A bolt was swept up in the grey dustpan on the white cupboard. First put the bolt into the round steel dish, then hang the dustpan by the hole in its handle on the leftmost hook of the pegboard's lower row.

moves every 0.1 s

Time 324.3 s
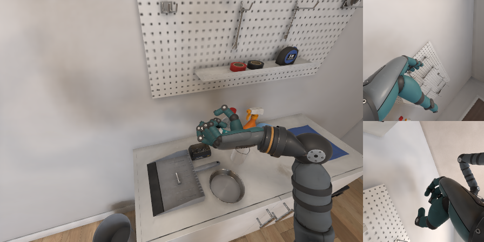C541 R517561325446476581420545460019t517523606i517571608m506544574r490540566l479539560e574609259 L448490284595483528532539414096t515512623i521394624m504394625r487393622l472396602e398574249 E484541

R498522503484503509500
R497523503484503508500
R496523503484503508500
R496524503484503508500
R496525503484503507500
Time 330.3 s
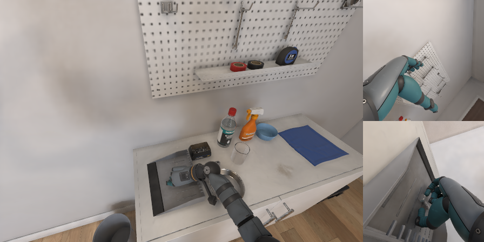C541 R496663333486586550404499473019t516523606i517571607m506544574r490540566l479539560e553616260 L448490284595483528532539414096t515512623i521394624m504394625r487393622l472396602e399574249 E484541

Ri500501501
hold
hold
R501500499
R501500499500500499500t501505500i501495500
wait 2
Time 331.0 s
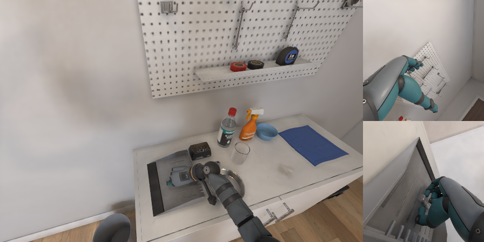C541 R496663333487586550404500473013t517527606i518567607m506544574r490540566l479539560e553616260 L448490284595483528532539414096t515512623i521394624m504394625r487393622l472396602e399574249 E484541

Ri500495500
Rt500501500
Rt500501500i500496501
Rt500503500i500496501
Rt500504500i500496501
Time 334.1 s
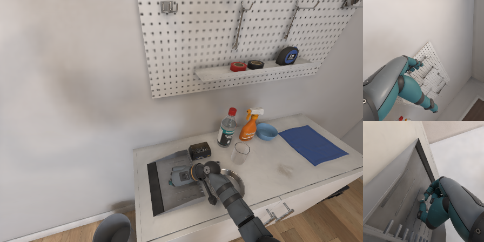C541 R496662333487586550404500473000t518535606i519555608m506545565r490542558l479541553e554616260 L448490284595483528532539414096t515512623i521394624m504394625r487393622l472396602e399574248 E484541

R501469500m500499500r500500501
R506463499m500500501l500499501
R514462498i500497499m500500502
R526472495500499500500
R540488492500497501500i500496498
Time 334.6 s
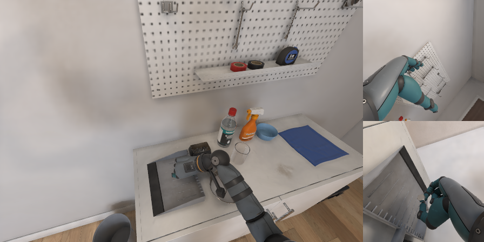C541 R503644332487586550404501473000t518535606i519555608m506544566r490542559l478540553e560615261 L448490284595483528532539414096t515512623i521394624m504394625r487393622l472396602e399574248 E484541

R550499490500496501500t500503499m500500499r500500499l501501500
R552503489500497500500t500504498i501495497m500500498r500501498l501501499
R552504489500497500500m500500497e525492485
R551505490499497500500t500505498i501494497r500501498l500501498
R549506490499497500500m500501499
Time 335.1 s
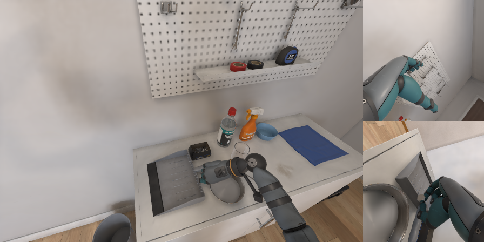C541 R530645326482585549406500467000t518535606i519555608m507544563r490543557l479541552e576610252 L448490284595483528532539414096t515512623i521394624m504394625r487393622l472396602e398574249 E484541

R545505491500497500500t500506498i501493497m500501499
R535503493t500505498i501494497
R523502495500499500500i501495497
R512501497t500504498
Rt500503499i501497498m500499502r500499501l500499501
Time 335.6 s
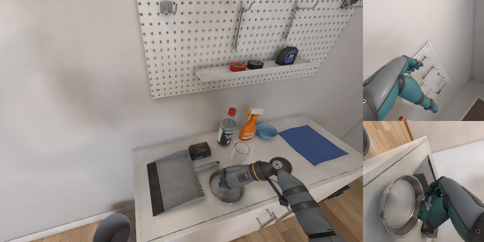C541 R546647323480585548407499464001t517534606i519555608m507545563r490543556l478542551e583606248 L448490284595483528532539414096t515512623i521394624m504394625r487393622l472396602e398574249 E484541

Rm500499503r500499502l500499502
hold
R500500499m500500502l501499502
hold
hold
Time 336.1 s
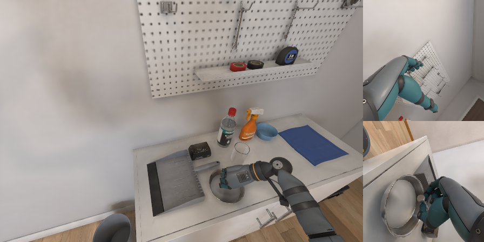C541 R546647323480585548407499464000t517534607i519555608m507544566r490542558l479540553e583606248 L448490284595483528532539414096t515512623i521394624m504394625r487393622l472396602e398574249 E484541

R500503499
R500508499
R499513499
R499516499
R500518498
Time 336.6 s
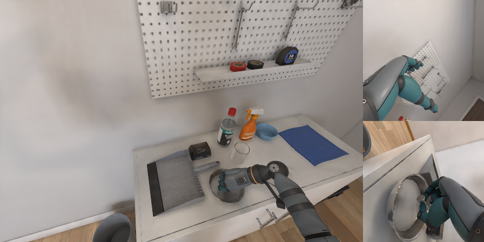C541 R546653323480585548407499464000t517534607i519555608m507544566r490542558l479540553e581607248 L448490284595483528532539414096t515512623i521394624m504394625r487393622l472396602e398574249 E484541

R500518498500500499500
R500515499
R500511499
R500507499
R500504499
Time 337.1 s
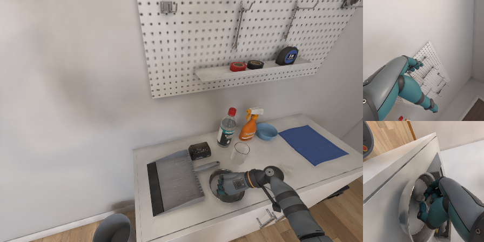C541 R546660323481586548407500464000t517534607i519555608m507544566r490542558l479540553e580608248 L448490284595483528532539414096t515512623i521394624m504394625r487393622l472396602e398574248 E484541

hold
hold
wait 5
Re509494503
Re519486505
Re523481508
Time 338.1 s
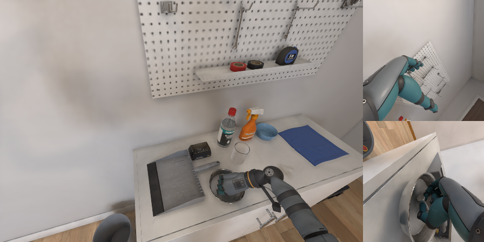C541 R546660323481586548407500464000t517534607i519555608m507544566r490542558l479540553e584605249 L448490284595483528532539414096t515512623i521394624m504394625r487393622l472396602e398574249 E484541

Re522480509
R500499499e520480511
Re518480512
Re515480513
Re513480513
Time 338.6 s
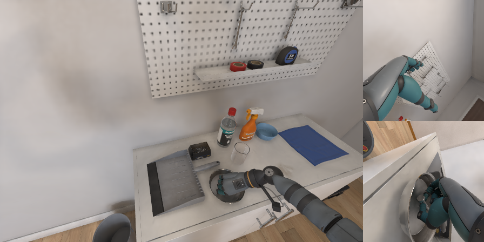C541 R546660323481586548407500464000t517534607i519555608m507544566r490542558l479540553e595594254 L448490284595483528532539414096t515512623i521394624m504394625r487393622l472396602e398574249 E484541

Re511481514
Re509482514
Re506484514
Re505485513
Re504486513
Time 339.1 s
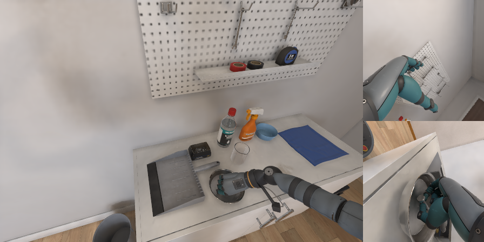C541 R546660323481586548407500464000t517534607i519555608m507544566r490542558l479540553e600584261 L448490284595483528532539414096t515512623i521394624m504394625r487393622l472396602e398575248 E484541

Rt501502499m500500501r500500501e502488512
Rt500501500i500499500 L499501502499499501500
Rt500499500i500501500m500500499r500500499 L499503507497498502500
Rm500500499r500500499 L499505515494497504500
Rt500498500i500502500 L499507524490495506500
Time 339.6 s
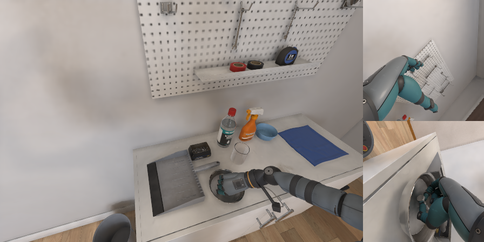C541 R546660323481586548407500464002t517533607i519556608m507544566r490542559l479540554e600580264 L448492289594488531533536413096t515512623i521394624m504394625r487393622l472396602e397573248 E484541

R500494499t500497500i500502499 L499509530488494508500
R500486499t500495500i500505500m500500501 L498510532488493508500
R500474499t500492501i499510500m500499504r500498503l500500502 L498510533487493508500
R500462499t500495500i498509500m500500506r500499505 L499510533487493508500
R498457500500504502500t500498500m500500506r500500504 L499509531488493508500
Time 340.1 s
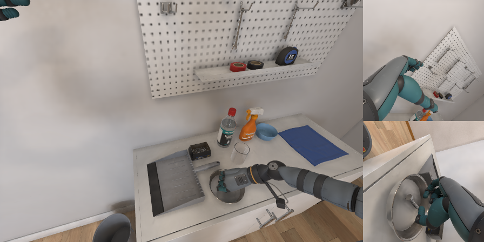C541 R546650323481586548407500464014t517525607i518565608m507544569r490541561l478540555e604572264 L448498307590511542540520410096t515512623i521394624m504394625r487393622l472396602e395561250 E484541

R494459501499509505500t500501499m500500504r500501503l500500502 L499509527489494507500
R492469502499513506500m500500503r500500502 L499506519492495505500
R491480503499516507500r500499503l500500502 L499503512496497503500
R490488503499517507500r500500502l500500502 L499501505498498502500
R490491504499517507500r500499501 L500501500
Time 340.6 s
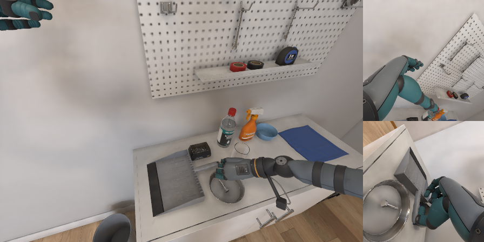C541 R542635325485585551401489489014t517526606i517567608m507544574r490541565l478540558e607558264 L447502318585525546545512411096t515512623i521394624m504394625r487393622l472396602e397555254 E484541

R490492503499516508500
R490492503499516508500
R490493503499517507500l501499501
R491493503499517507500
R491493503500516507500
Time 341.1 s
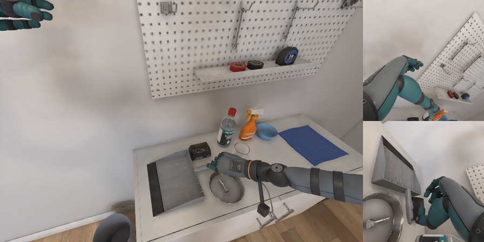C541 R537631328489584553404477518014t517526606i517567608m507544574r490540566l479540559e607559263 L447502318585525547545512412096t515512623i521394624m504394625r487393622l472396602e397555254 E484541

R490494503499516507500
R490495503499517507500
R491496503499517507500
R491497503499517507500
R490498504499517507500e493530497
